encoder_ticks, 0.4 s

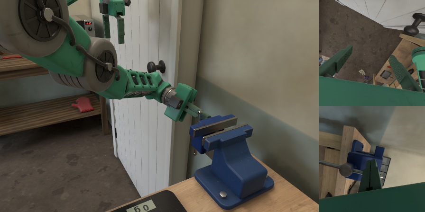R joints -31 11 27 30 56 136 131, 461 -220 977, 15 -98 -15, 44 -7 90, 0. L joints 6 -29 82 63 115 153 109, 427 279 1126, 0 0 -100, 0 -100 0, 104. Torso joints 472. Base. Camera -23 -593 1335, 55 69 -47, 79 -61 2
1698,2169,2357,2390,2687,3590,3534,0,2115,1715,2976,2761,3360,3794,3293,104,472,0,0,2048

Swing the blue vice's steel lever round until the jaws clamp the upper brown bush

1671,2112,2418,2378,2613,3775,3434,0,2115,1711,2977,2762,3359,3795,3292,104,472,0,0,2048
